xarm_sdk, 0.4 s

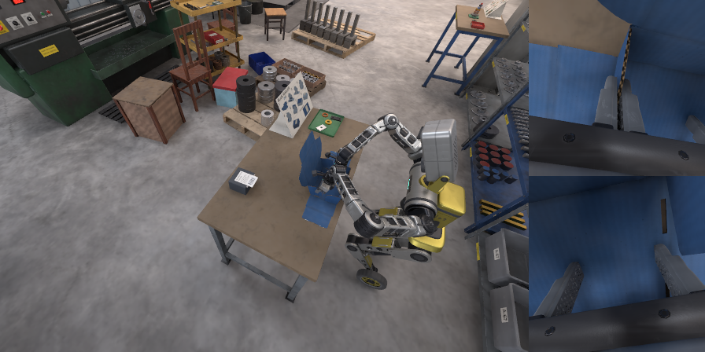R 470 -13 16, 11 1 -99, 7 -100 0, 80. L 510 167 65, 26 0 -96, 0 -100 0, 3. Base. Camera 469 917 1081, 27 -54 -79, -88 -47 2
right.set_servo_cartesian([469.8, -13.3, 15.6, -180.0, -6.2, 3.8])
right.set_gripper_position(621)
left.set_servo_cartesian([509.7, 166.8, 65.1, 180.0, -15.2, 0.0])
left.set_gripper_position(20)
base.move(0.0, 0.0, 0.0)

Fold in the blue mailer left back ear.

right.set_servo_cartesian([471.0, -14.6, -0.2, -179.8, -5.9, 2.8])
right.set_gripper_position(622)
left.set_servo_cartesian([493.6, 165.1, 51.8, 179.7, -15.1, 1.2])
left.set_gripper_position(28)
base.move(0.3, -0.1, 0.0)
